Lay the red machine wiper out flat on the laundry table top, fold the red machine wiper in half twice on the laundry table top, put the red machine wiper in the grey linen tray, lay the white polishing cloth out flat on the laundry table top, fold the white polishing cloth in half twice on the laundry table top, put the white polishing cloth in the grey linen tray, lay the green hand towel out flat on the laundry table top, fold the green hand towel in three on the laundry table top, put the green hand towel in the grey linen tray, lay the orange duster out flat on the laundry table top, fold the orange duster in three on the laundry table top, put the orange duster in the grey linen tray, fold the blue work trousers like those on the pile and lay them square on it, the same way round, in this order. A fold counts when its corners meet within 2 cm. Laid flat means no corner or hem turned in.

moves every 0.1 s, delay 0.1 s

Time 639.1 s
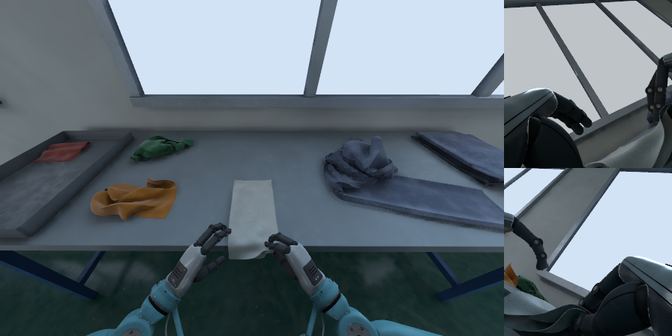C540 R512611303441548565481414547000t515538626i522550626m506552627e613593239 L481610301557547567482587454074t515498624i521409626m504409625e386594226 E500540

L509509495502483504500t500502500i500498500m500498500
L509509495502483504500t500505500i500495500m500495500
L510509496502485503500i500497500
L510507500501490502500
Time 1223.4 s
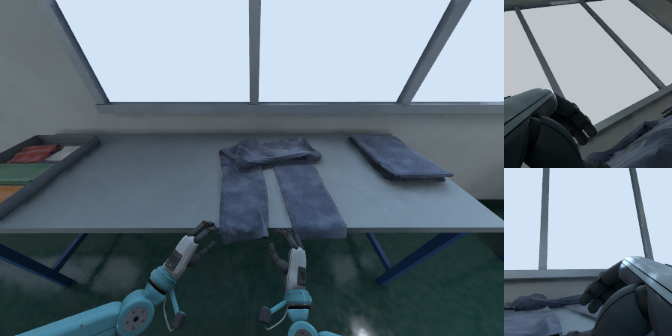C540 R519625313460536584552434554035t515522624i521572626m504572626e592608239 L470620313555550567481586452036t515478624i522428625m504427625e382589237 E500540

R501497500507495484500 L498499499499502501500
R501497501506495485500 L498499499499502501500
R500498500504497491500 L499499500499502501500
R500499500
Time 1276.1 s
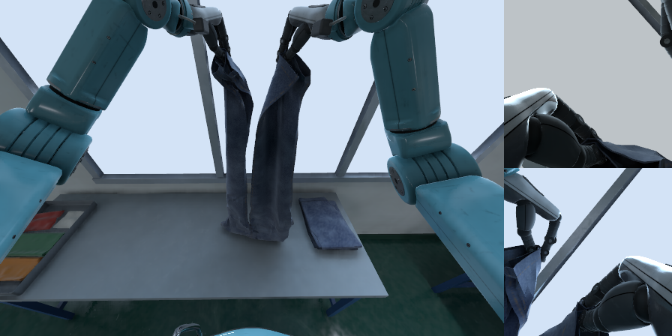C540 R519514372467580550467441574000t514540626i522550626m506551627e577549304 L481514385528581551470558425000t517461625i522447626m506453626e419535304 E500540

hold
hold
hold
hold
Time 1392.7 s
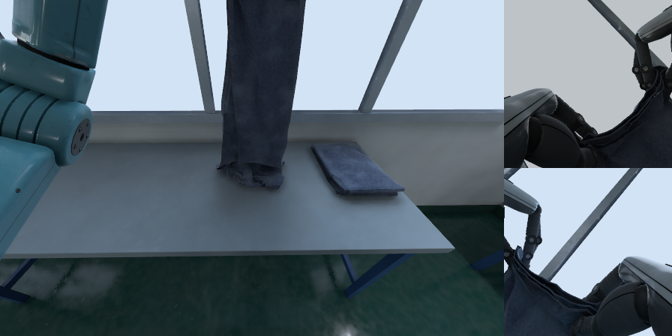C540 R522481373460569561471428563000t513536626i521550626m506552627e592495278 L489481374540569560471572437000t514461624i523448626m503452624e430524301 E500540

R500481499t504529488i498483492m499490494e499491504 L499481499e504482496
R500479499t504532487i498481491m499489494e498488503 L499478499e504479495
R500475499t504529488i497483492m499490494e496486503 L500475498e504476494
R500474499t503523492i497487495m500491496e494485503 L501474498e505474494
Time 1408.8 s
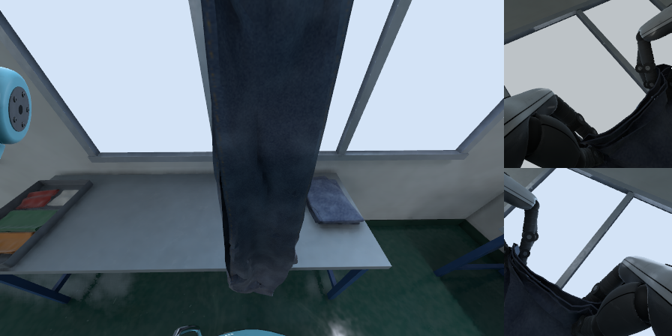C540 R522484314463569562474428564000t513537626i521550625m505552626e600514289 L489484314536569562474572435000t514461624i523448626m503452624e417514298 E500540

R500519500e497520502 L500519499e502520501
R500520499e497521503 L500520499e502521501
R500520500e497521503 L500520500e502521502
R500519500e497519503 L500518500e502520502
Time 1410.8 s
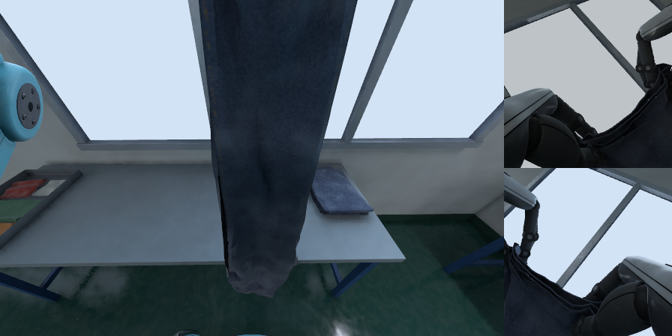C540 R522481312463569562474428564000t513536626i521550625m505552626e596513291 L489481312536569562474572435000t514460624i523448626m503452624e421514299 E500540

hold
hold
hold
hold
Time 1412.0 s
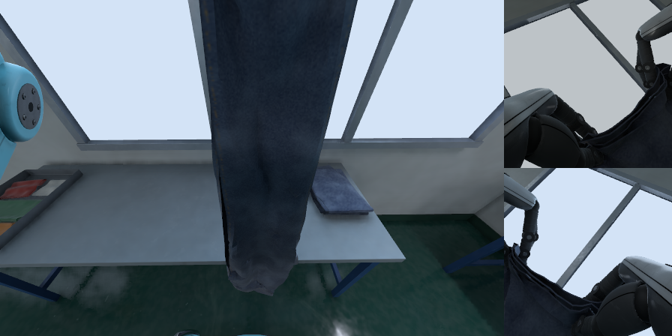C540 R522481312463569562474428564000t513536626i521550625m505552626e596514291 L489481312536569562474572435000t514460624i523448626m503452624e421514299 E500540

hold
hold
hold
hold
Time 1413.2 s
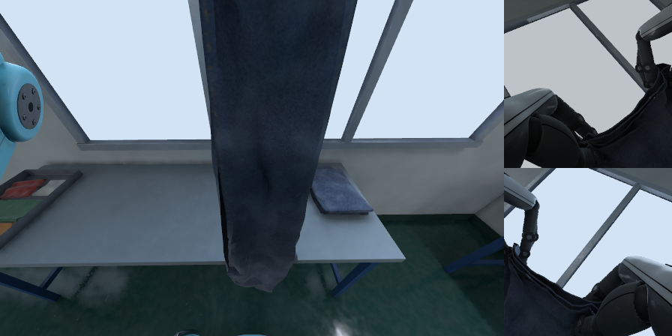C540 R522481312463569562474428564000t513536626i521550625m505552626e596514291 L489481312536569562474572435000t514460624i523448626m503452624e421514299 E500540

hold
hold
hold
hold
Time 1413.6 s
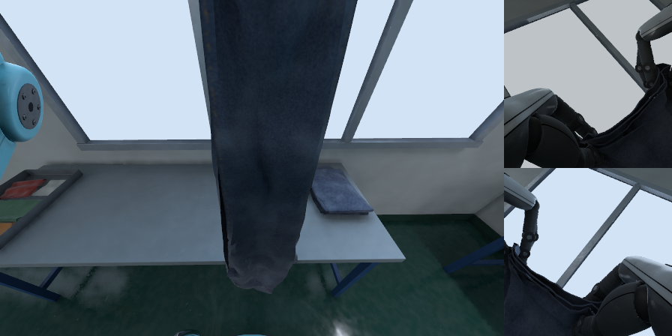C540 R522481312463569562474428564000t513536626i521550625m505552626e596514291 L489481312536569562474572435000t514460624i523448626m503452624e421514299 E500540

hold
hold
hold
hold
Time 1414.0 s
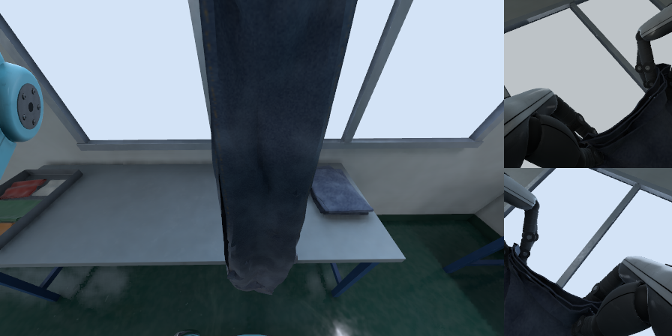C540 R522481312463569562474428564000t513536626i521550625m505552626e596514291 L489481312536569562474572435000t514460624i523448626m503452624e421514299 E500540

hold
hold
hold
hold
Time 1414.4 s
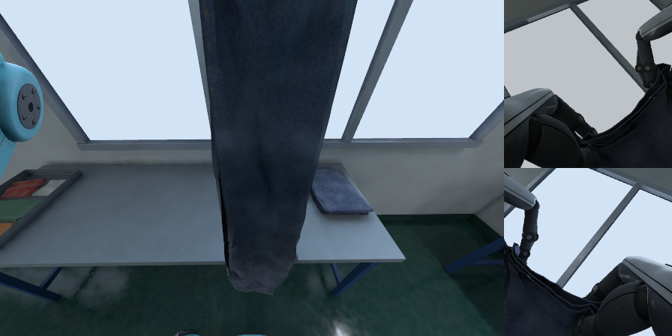C540 R522481312463569562474428564000t513536626i521550625m505552626e596514291 L489481312536569562474572435000t514460624i523448626m503452624e421514299 E500540

hold
hold
hold
hold
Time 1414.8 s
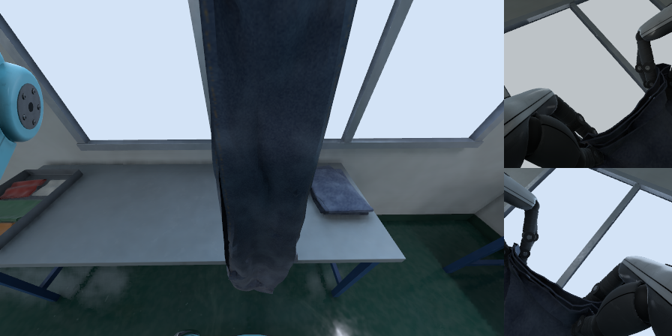C540 R522481312463569562474428564000t513536626i521550625m505552626e596514291 L489481312536569562474572435000t514460624i523448626m503452624e421514299 E500540

hold
hold
hold
hold
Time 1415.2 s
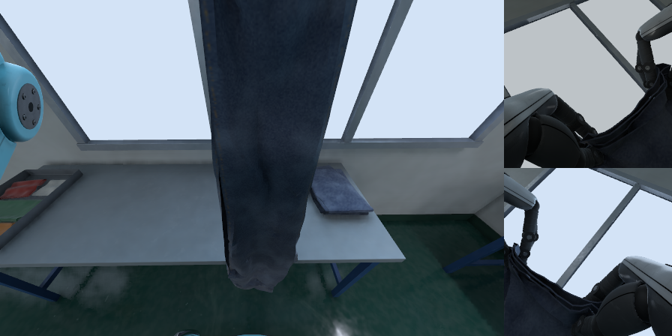C540 R522481312463569562474428564000t513536626i521550625m505552626e596514291 L489481312536569562474572435000t514460624i523448626m503452624e421514299 E500540

hold
hold
hold
hold
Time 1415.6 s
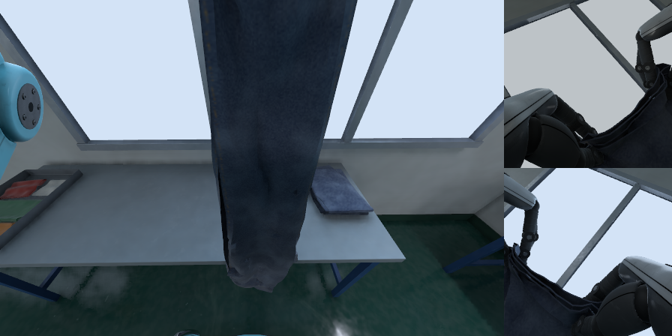C540 R522481312463569562474428564000t513536626i521550625m505552626e596514291 L489481312536569562474572435000t514460624i523448626m503452624e421514299 E500540

hold
hold
hold
hold
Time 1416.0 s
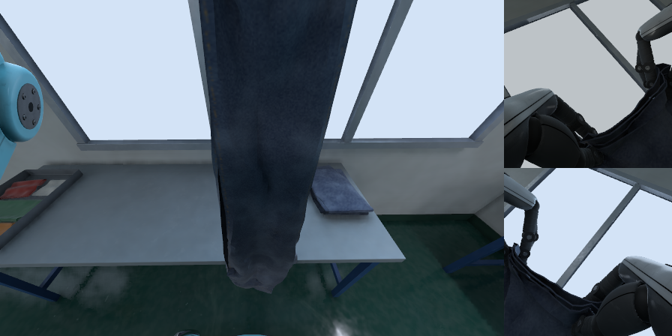C540 R522481312463569562474428564000t513536626i521550625m505552626e596514291 L489481312536569562474572435000t514460624i523448626m503452624e421514299 E500540

hold
hold
hold
hold
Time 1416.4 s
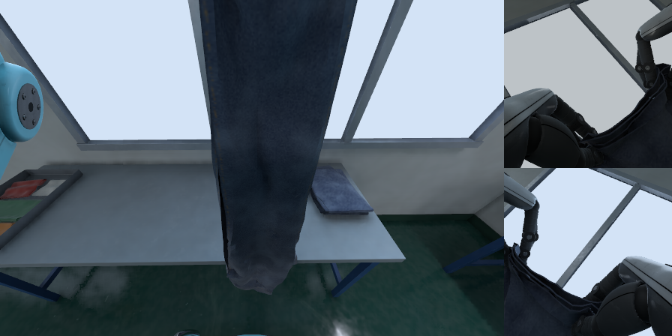C540 R522481312463569562474428564000t513536626i521550625m505552626e596514291 L489481312536569562474572435000t514460624i523448626m503452624e421514299 E500540

hold
hold
hold
hold
hold
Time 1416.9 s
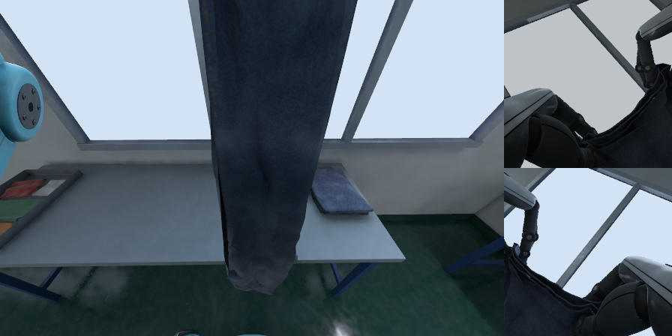C540 R522481312463569562474428564000t513536626i521550625m505552626e596514291 L489481312536569562474572435000t514460624i523448626m503452624e421514299 E500540

hold
hold
hold
hold
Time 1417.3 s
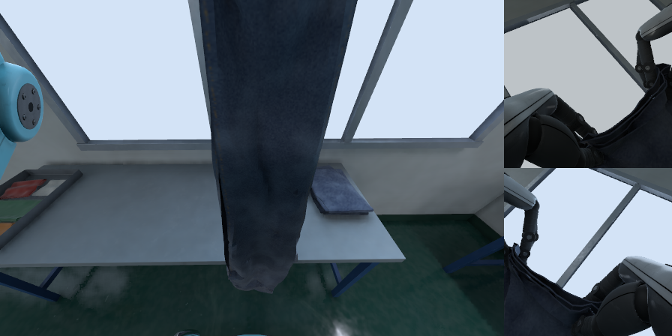C540 R522481312463569562474428564000t513536626i521550625m505552626e596514291 L489481312536569562474572435000t514460624i523448626m503452624e421514299 E500540

hold
R500500503 L499499503
R500500507 L499499507e492500498
R501500510 L499499510e489500497
R501500511 L499499510e490500497
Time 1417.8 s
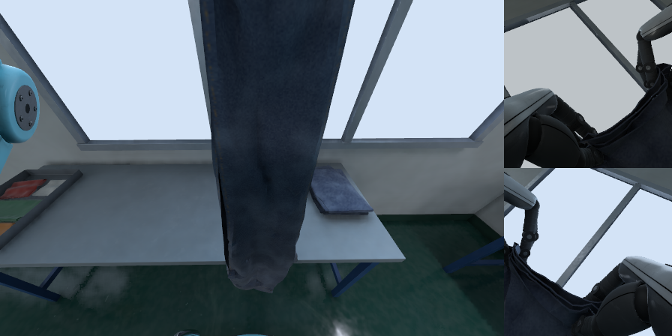C540 R522482315463569562474428564000t513537626i521550625m505552626e596515292 L489482315536569562474572435000t514460624i523448626m503452624e418514298 E500540

R501501516 L499500515e493505499
R501500522 L499500521
R500500526t505533486i497481491m500489494 L499500525
R499499525t505534485i497480490 L499500526
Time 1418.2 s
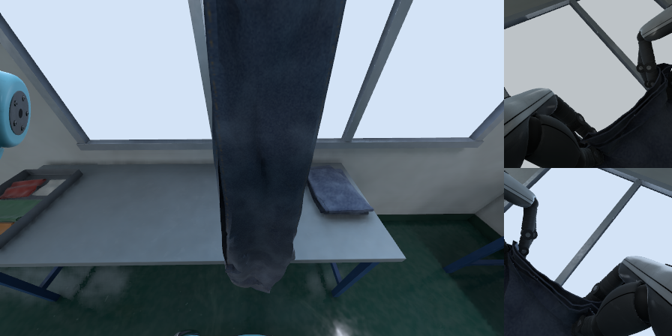C540 R523481322463569562474428565000t513536626i521550625m505552626e596517293 L489481322536569562474572435000t514460624i523448626m503452624e416515298 E500540

R500500524t505536484i497479489m500488493 L499501525
R501500523 L500500523501500500500
R501500524m502489494 L500500523
R501500524 L500500524
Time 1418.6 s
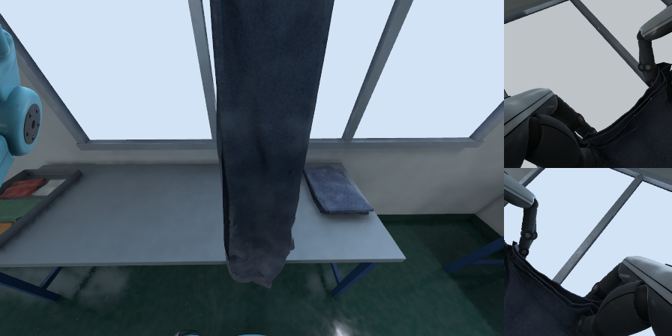C540 R523482333463569562474428565000t513537626i521550625m501550625e595520294 L489482332536569562474572435000t514460624i523448626m503452624e416519299 E500540

R501501526 L499501526
R500503527t506535484 L500503528
R499504528 L500504529
R499504529 L500503529
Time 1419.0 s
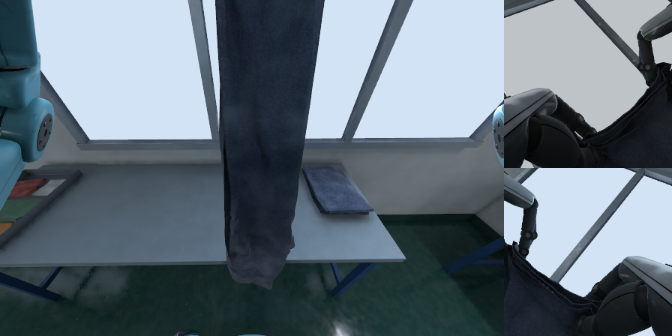C540 R522483344463569562474428565000t513537626i521550625m502550626e594523296 L489483344536569562474572435000t514460624i523448626m503452624e417522300 E500540

R500504529 L499503528
R500504528 L499503528
R501506526 L500506527
R501508526 L500509527
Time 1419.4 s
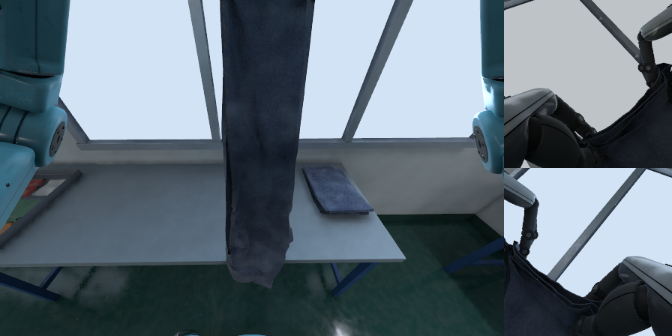C540 R522485358463569562474428565000t513537626i521550625m502550626e590526298 L488485358536569562474572435000t514460624i523448626m503452624e419526302 E500540

R501509527 L500509527
R500509527 L500508527
R500509527e495502503 L500509527
R500509526 L500510527
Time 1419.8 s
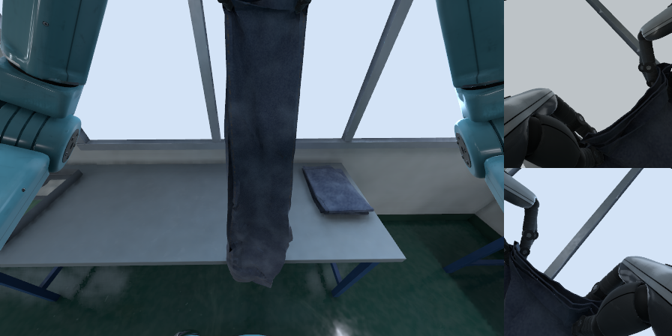C540 R522489368463569562474428565000t513537626i521550625m502550626e588529300 L488489368536569562474572435000t514460624i523448626m503452624e421528303 E500540

R500512523 L500512525
R500516522 L500515524
R500517522 L500516523
R500516523 L500517522
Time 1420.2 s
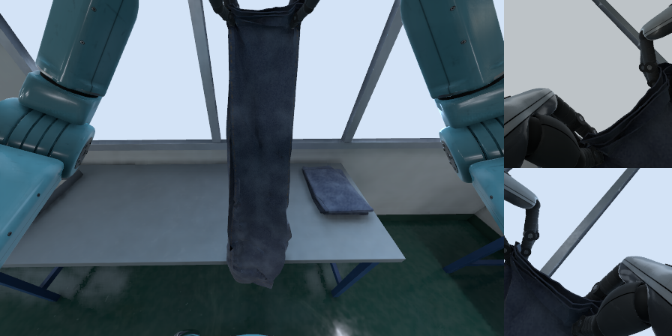C540 R522496378463569562474428564000t513537626i521550625m502550626e586532301 L488495379536569562474572435000t514460624i523448626m503452624e423531304 E500540

R500517523 L499517521
R500516522 L499516521
R501518520 L499519519
R501521519 L500522518
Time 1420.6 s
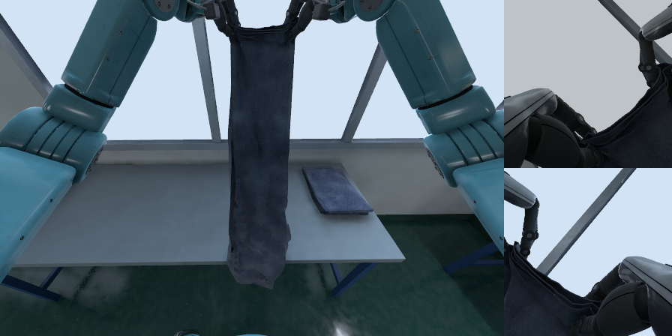C540 R522503388463569562474428565000t513537626i521550625m502550626e584535302 L488503388536569562474572435000t514460624i523448626m503452624e425535304 E500540

R500523519 L500523518
R500523519 L500523518
R500522519 L499523519
R500522519 L499522519
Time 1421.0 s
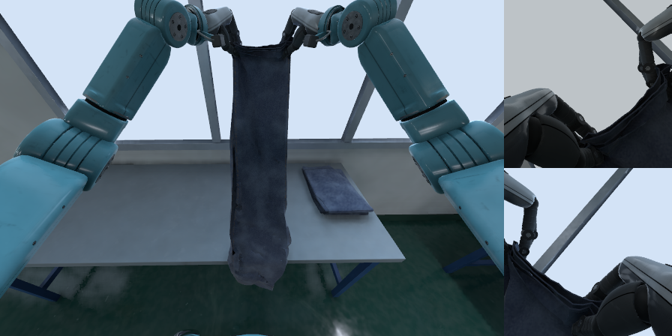C540 R522513396463569562474428564000t513537626i521550625m502550626e581539303 L488513396536569562474572435000t514460624i523448626m503452624e427539305 E500540

R499518515 L500518516
R500515511 L500515512
R501514509 L500513509
R501513509 L501513509
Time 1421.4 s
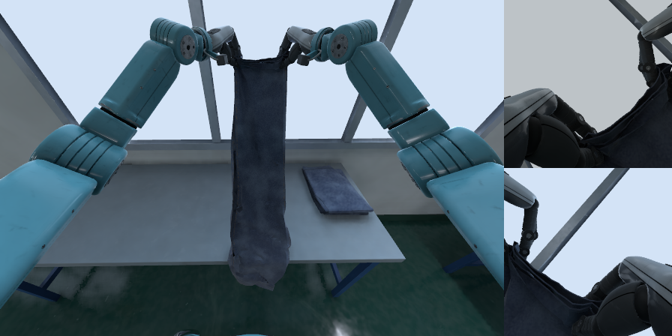C540 R522522403463569562474428564000t513537626i521550625m502550626e578543304 L488521403536569562474572435000t514460624i523448626m503452624e430542305 E500540

R501513509 L501513510
R501512508 L500513510
R501508505 L499508506
hold
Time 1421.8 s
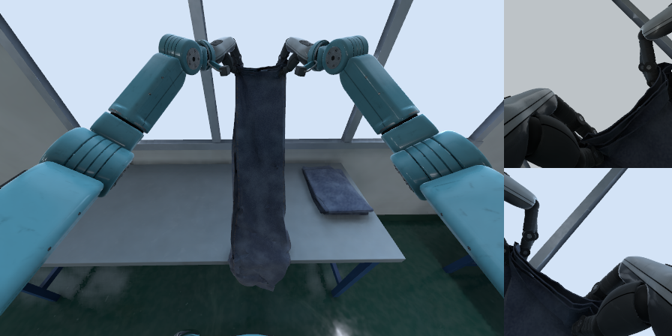C540 R523527406463569562474428565000t513537626i521550625m502550626e576544304 L488526407536569562474572435000t514460624i523448626m503452624e432544306 E500540

L500499499
hold
R500499500
hold
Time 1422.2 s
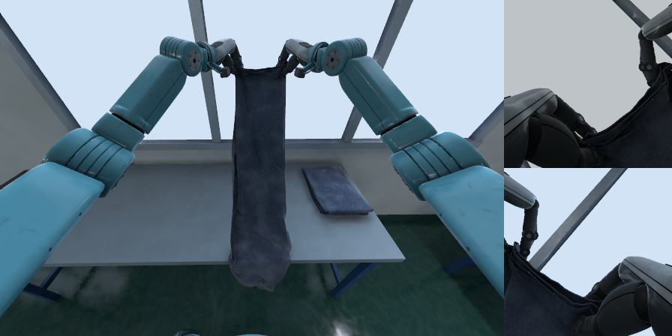C540 R523527407463569562474428564000t513537626i521550625m502550626e576544305 L489526407536569563474572435000t514460624i523448626m503452624e432544306 E500540

hold
hold
hold
hold
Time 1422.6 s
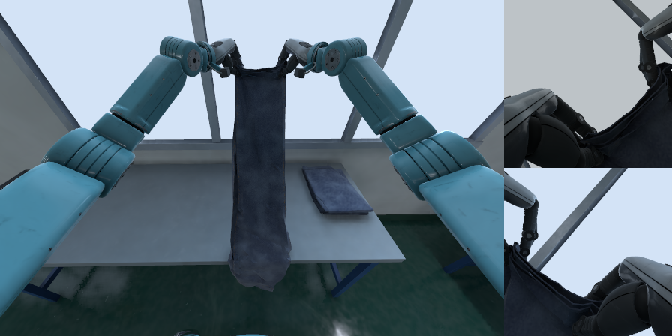C540 R523527407463569562474428564000t513537626i521550625m502550626e576544305 L489526407536569563474572435000t514460624i523448626m503452624e432544306 E500540

hold
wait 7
B501500500
B508500500
B522500500
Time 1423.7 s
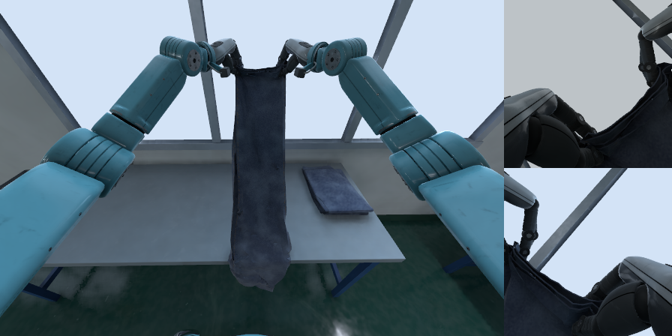C540 R523527407463569562474428564000t513537626i521550625m502550626e576544305 L489526407536569563474572436000t514460624i523448626m503452624e432544306 E500540

B537500500
B548500500
B554500500
B553500500
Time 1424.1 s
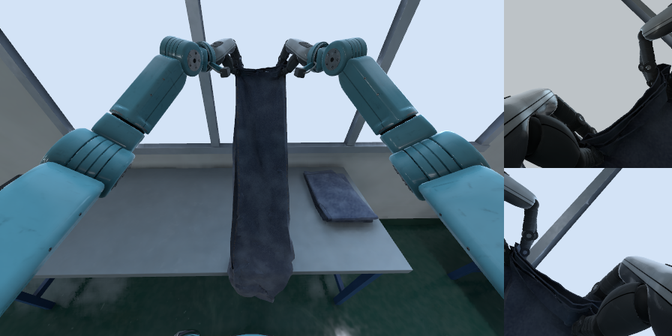C540 R523527407463569562474428564000t513537626i521550625m502550626e576544307 L489527407536569562474572435000t514460624i523448626m503452624e432544309 E500540

B546500500
B534500500
B518500500
hold
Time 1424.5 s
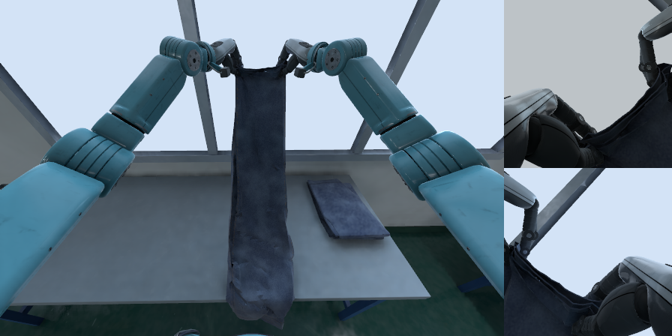C540 R523527407463569562474428565000t513537626i521550625m502550626e576544303 L489527407536569562474572435000t514460624i523448626m503452624e432544305 E500540

hold
hold
hold
hold
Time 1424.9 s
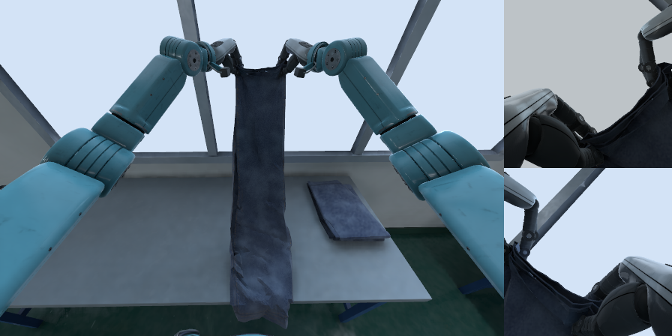C540 R522526407463569562474428564000t513537626i521550625m502550626e576544306 L489526407536569563474572436000t514460624i523448626m503452624e432544307 E500540

hold
hold
hold
hold
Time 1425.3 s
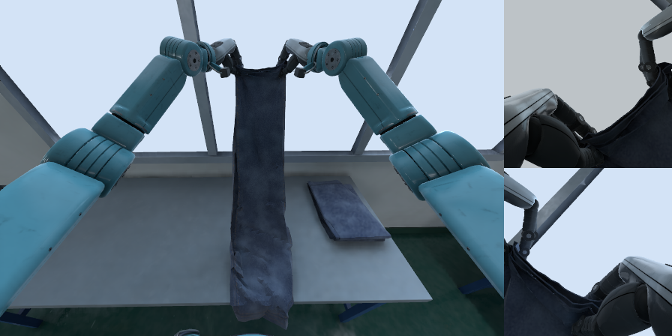C540 R523527407463569562474428564000t513537626i521550625m502550626e576544305 L489526407536569563474572435000t514460624i523448626m503452624e432544306 E500540

hold
R500500500 L500500500
hold
hold
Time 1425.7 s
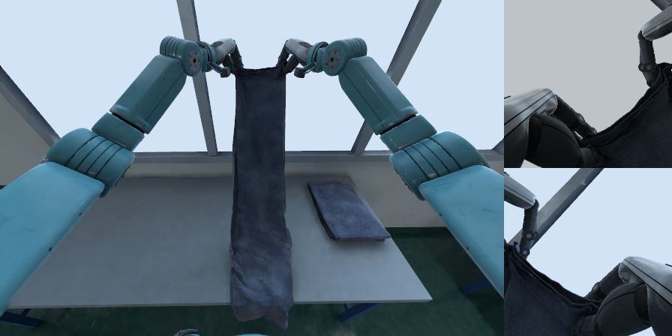C540 R523527407463569562474428564000t513537626i521550625m502550626e576544304 L489527407536569563474572435000t514460624i523448626m503452624e432544306 E500540

hold
hold
hold
hold
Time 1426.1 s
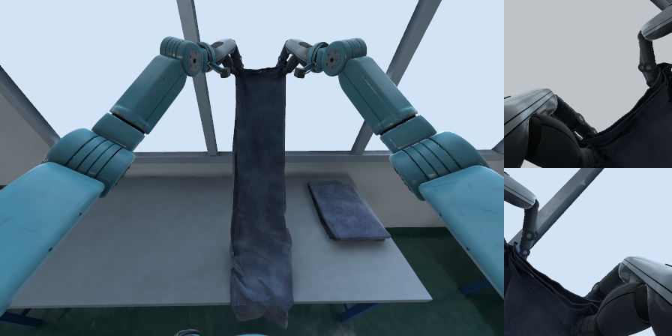C540 R522527407463569562474428564000t513537626i521550625m502550626e576544304 L489527407536569563474572435000t514460624i523448626m503452624e432544306 E500540

hold
hold
hold
hold
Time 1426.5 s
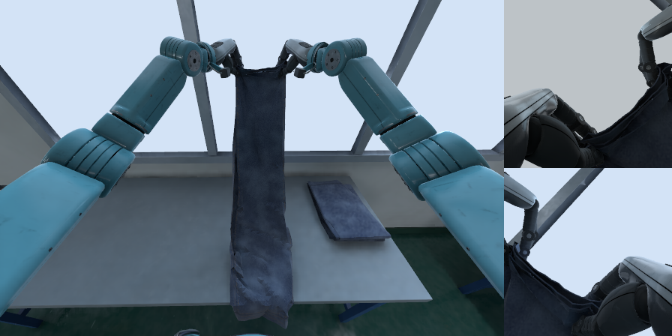C540 R522527407463569562474428564000t513537626i521550625m502550626e576544304 L489527407536569563474572435000t514460624i523448626m503452624e432544306 E500540

hold
hold
hold
hold
